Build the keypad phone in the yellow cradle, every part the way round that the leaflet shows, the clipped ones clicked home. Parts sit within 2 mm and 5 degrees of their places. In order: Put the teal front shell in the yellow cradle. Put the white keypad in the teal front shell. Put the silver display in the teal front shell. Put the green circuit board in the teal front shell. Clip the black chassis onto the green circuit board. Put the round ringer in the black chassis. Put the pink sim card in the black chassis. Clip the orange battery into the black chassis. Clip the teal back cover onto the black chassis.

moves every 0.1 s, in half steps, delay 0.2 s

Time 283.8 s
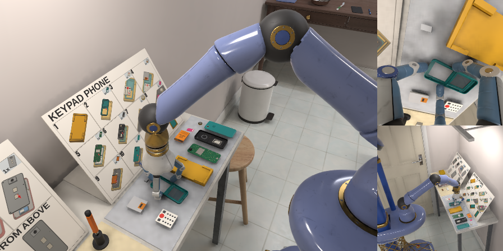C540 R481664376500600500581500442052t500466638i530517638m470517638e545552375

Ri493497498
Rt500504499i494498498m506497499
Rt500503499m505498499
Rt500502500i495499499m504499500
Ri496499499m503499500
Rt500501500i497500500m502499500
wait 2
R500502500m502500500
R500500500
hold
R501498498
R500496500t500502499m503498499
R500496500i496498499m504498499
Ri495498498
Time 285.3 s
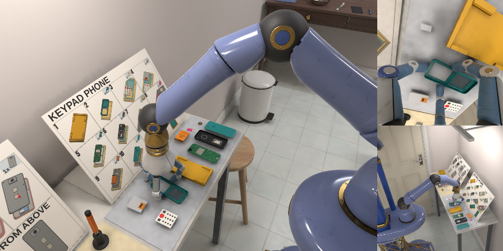C540 R481664375500600500581500442053t500466638i530517638m470517638e545552375

Rt500502499
Rt500503499m505498498
hold
hold
R500496500t500502500i496498499m504498499
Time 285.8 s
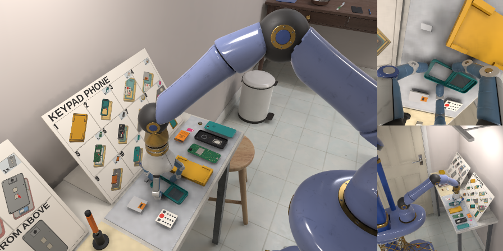C540 R481664375500600500581500442052t500466637i530517638m470517638e545552375

R500492500t500501500i497499499m503499499
R500492500
R500494500
hold
Ri498499500
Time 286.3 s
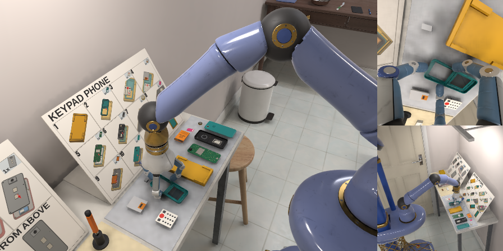C540 R481662375500600500581500442053t500466638i530517638m470517638e545551375

hold
hold
R500496500t500501500i497499499m502499500
R500492500
R501492502
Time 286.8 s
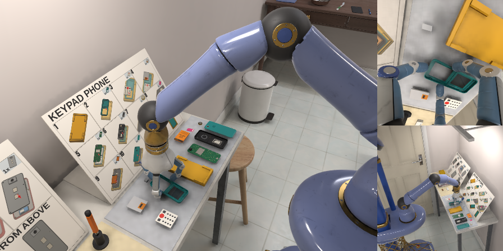C540 R481662375500600500581500442053t500466638i530517638m470517638e545551375

R501492502m503499499
R503492503500504500500
R505492506500510500500
R507494506500518500500
R508494507500526500500
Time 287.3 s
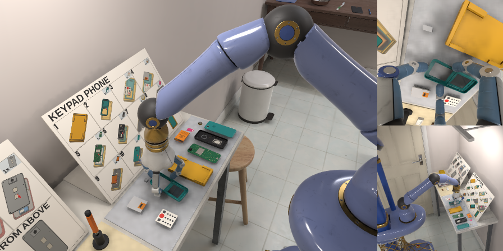C540 R481660376500600500581500441053t500466638i530517638m470517639e546550375

R508494509500528500500
R510494509500530500500
R512494510501530498500
R512494510501530498500
R512494510500532500500
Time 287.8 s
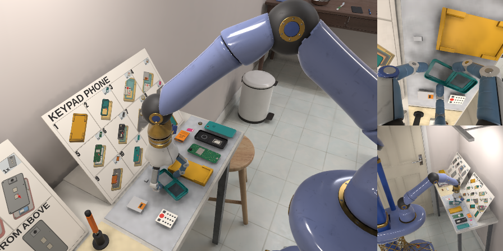C540 R484658378500600500562500422053t500466638i530517638m470517638e548547374

R512494510500532500500
R514496510500532500500
R516498511500534500500
R516496511500534500500
R516496509500534500500
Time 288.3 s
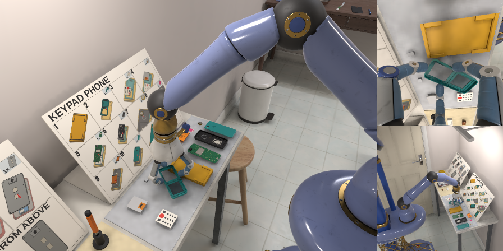C540 R487657380501600500536500407053t500466638i530517638m470517638e550544372

R516496509501534498500t500501499
R514496508501534498500
R515498506500534500500
R516498509500536500500
R516498509500536500500
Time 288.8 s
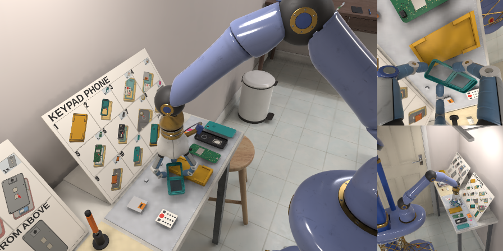C540 R491656383501600500503500400053t500466638i530517638m470517638e551541371

R517498507500536500500
R515498505500536500500
R518498503500538500500
R516498503500536500500
R515498505500536500500
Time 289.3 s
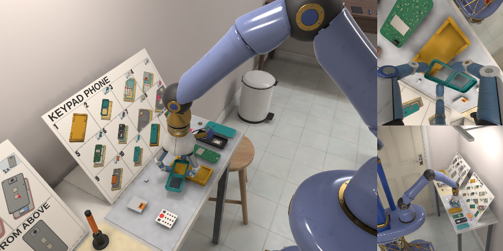C540 R495656384501600500469500405053t500466638i530517638m470517638e553538368

R515500505501536498500
R514500502501536498500
R513498500500536500500
R514498502500536500500
R513500504500536500500
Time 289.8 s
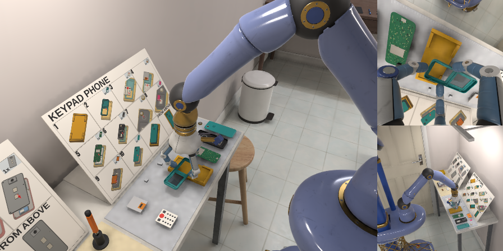C540 R499656385501600500438501422053t500466638i530517638m470517638e554536366

R512500502500536500500
R512500502500536500500
R512500502500536500500
R510500501500534500500
R511500499500534500500i498499500
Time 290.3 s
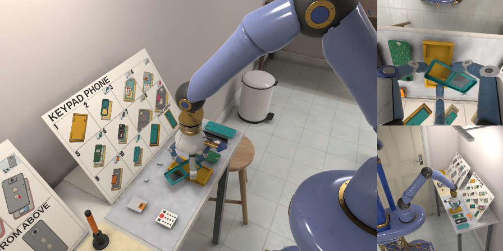C540 R502656386500600500415500448053t500466638i530517638m470517638e554535363

R509500498500534500500
R507500498500532500500
R507502498500532500500i497499499
R509502498500532500500
R507502498500532500500
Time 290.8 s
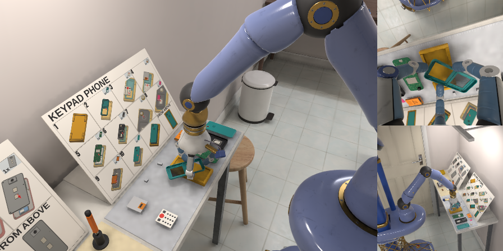C540 R504656386500600500402500478053t500466637i531517638m470517638e554534361

R506502500500532500500
R506502500500530500500
R506502500500528500500e494500484
R505502497500528500500
R503504497500528500500
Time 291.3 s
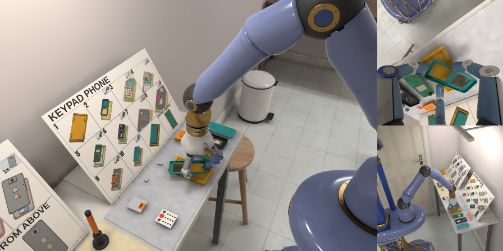C540 R506657386500600500400500508053t500466638i530517638m470517638e553534358

R502504501500526500500
R502504501500526500500
R502504499500526500500
R501504496500524500500
R501506498500522500500
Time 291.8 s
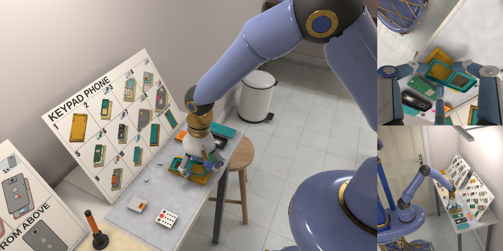C540 R507658385500600500406500534053t500466638i530517638m470517638e552534355

R501506498500520500500
R499502498500512500500
hold
hold
hold
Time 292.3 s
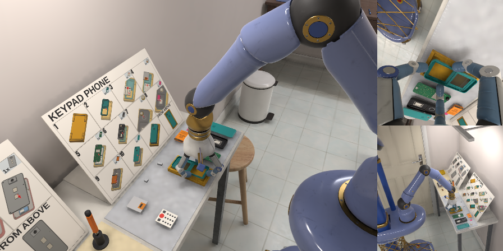C540 R507659385500600500413500549053t500466638i530517638m470517638e551535354

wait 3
R502502501
R501504502499502502500
hold
R501504502
hold
R500502500
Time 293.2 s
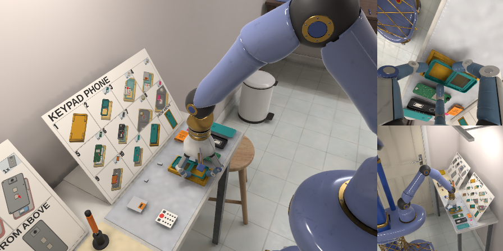C540 R507660385499600499413500549053t500466638i530517638m470517638e551535355

hold
hold
R500502500
R500504500
hold
R500500500t500500501
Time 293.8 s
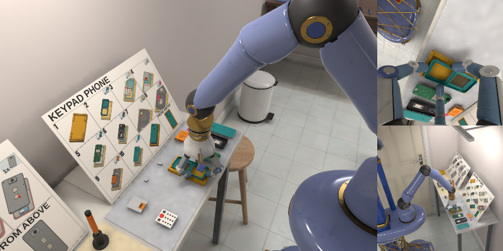C540 R507661385499600499413500549053t500466638i530517638m470517638e550536355

hold
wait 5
R500500500499500498500
R500502500497500495500
hold
hold
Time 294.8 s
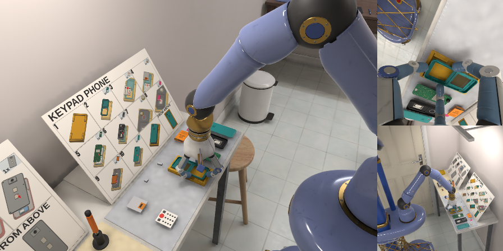C540 R507661385500600499413501549053t500466638i530517638m470517638e550536355

R500500500i498500499m502499499
R500498500i499500500m501500500
R500496500t500499501i500500501m500500501
R500494500t500499501i501501502m499501502
R500490500t500499502i502501503m498501503
R499486498m499501502
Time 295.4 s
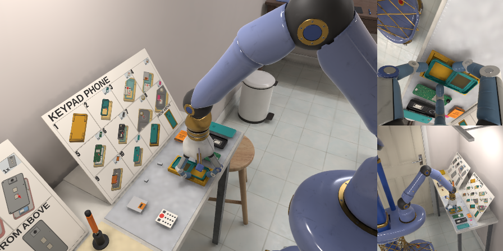C540 R507660385502600498413502549055t500465639i531518639m469517639e550536355

R499482498t500498501i501501500m499501500
R497482497501500502500i501501500
R494482492m499501500
R491484487t500498500
R489490486502498501500
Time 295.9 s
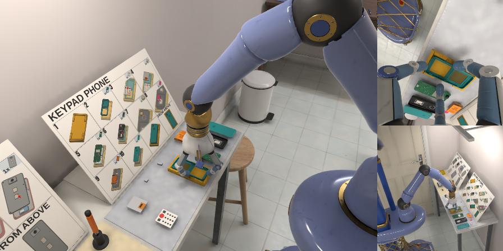C540 R506656384500600499413501549059t500463641i533519641m467519641e552533353

R491494489
R495498494499500502500
hold
hold
R500498500
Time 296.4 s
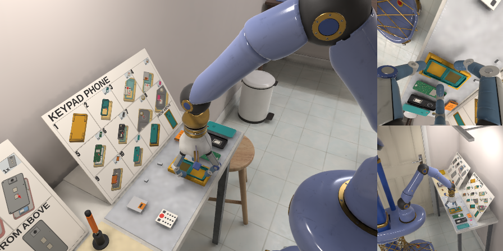C540 R504654382500600499413500548061t500461641i533519641m467519641e552533352

hold
hold
hold
R492498483t500503497i499499498m501499498
R483496466t500504499i496498499m503498499
R476494455t500501499i499499498m501499498
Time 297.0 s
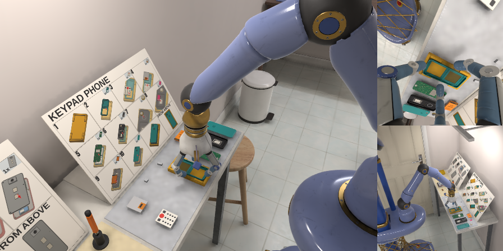C540 R504654381499600499413500549060t500462640i533519641m467519641e552533351

R472496452500498500500t500500501i499499500m501499500
R471498450t500501500i497499499m503499499
R470500447t500500499i500500498m500500498
R468500445t500500499i499500499m501500499
R468502445500498500500t500502499i498499499m502499499
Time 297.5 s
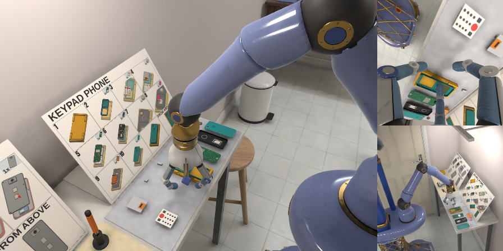C540 R496653367500600499412500548054t500464639i530517639m470517639e550534344

R468504445t500500498i501501499m499501499
R470506447t500500499
R474512448
R476520453i501500500m499500500
R483528466498498501500
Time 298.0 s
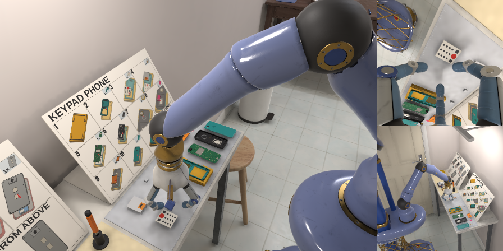C540 R488655352500600500412500547055t500464637i531518637m469518637e546537337

R489532480
R496520493
R499506498
R500500500500500500500
hold
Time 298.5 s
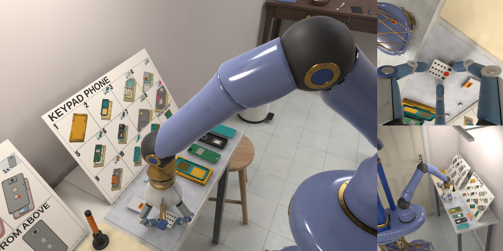C540 R485661347499600499411500546056t500464637i531518637m469518637e543541335

hold
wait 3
R500504500
R499508502
R499508502502500501500
R500508500
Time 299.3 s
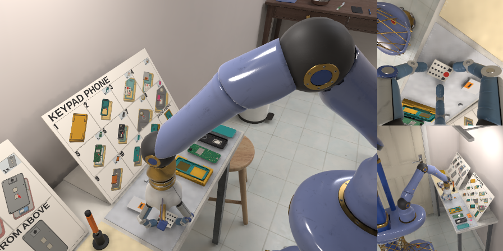C540 R485662347500600499411500546056t500464637i531518637m469518637e542542335

R500508500
R498506499
R500504500
R500502500
hold
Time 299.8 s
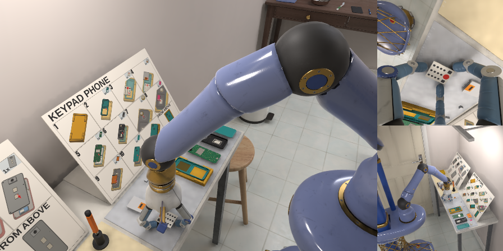C540 R485664347499600500411500546056t500464637i531518637m469518637e541543335

R500502500
R502502501
R502502501
R500502500
hold
R500502500
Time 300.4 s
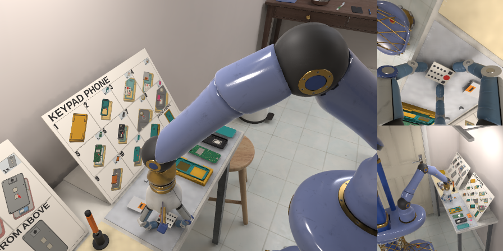C540 R485664347499600500411500546056t500464637i531518637m469518637e541544335

hold
R500500500t500499500
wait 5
R500502500t500502499i498499497m502499497
R500504500t500505496i496498496m504498496
R500504500i496498496m504498496
R500504500i497498498m503498498
hold
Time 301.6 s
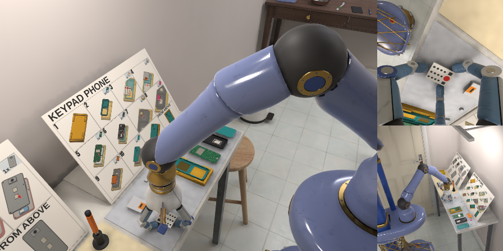C540 R485665347500600500411500546049t500467634i528516634m472516634e541544335

Rt500501500i501500500m499500500
Rt500499502i498499499m502499499
hold
Rt500501500i496498498m504498498
Rt500502498i496498498m504498498
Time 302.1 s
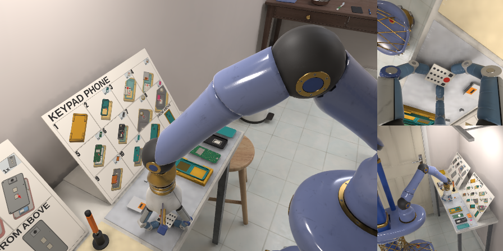C540 R485665347499600500411500546047t500468634i527515633m473515633e540544335

hold
Rt500501499
hold
hold
R503488503
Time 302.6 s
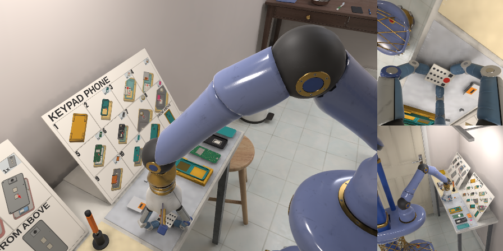C540 R485665347499600500411500546045t500469633i526514632m474514632e540544335

R506476508i496499499
R510472515
R510476522
R515482527m504499499
R519484533
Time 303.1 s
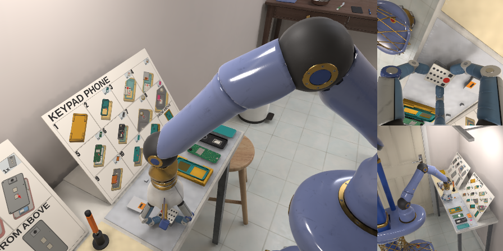C540 R486661350499600499411500546045t500469633i526514632m474514632e543540336

R521486535
R520488539
R520490539
R523492540
R523494540
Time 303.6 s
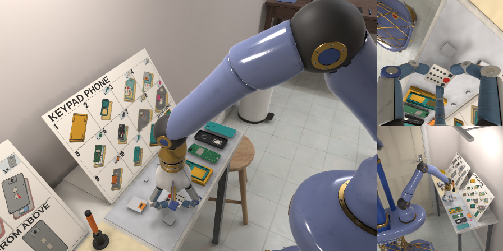C540 R491657359499600499411499546045t500469633i526514632m474514632e547536341

R523498540
R523500540
R523500540
R523500540
R522502540
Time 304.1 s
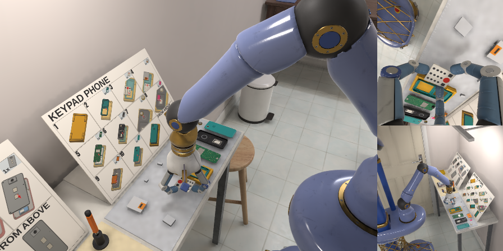C540 R498656370499600499411500546045t500469633i526514632m474514632e550534348

R520504537
R521504535
R521508533
R518512530
R513514525
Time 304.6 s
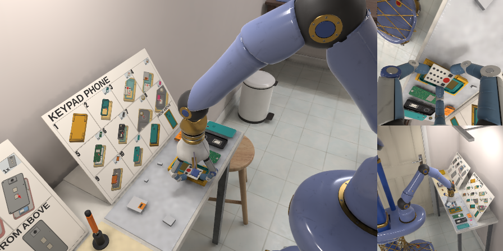C540 R504657381499600499411500546045t500469633i526514632m474514632e551534354

R509516517
R504510507
hold
R500500500
hold
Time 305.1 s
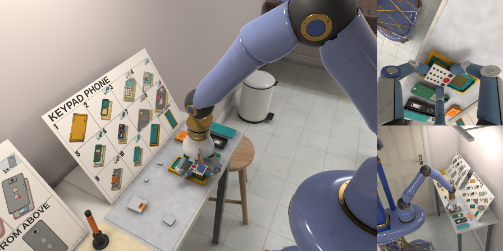C540 R506660385499600499411500546045t500469633i526514632m474514632e551535356

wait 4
R500502500500502500500
R502502499
hold
R500500500m505499498
hold
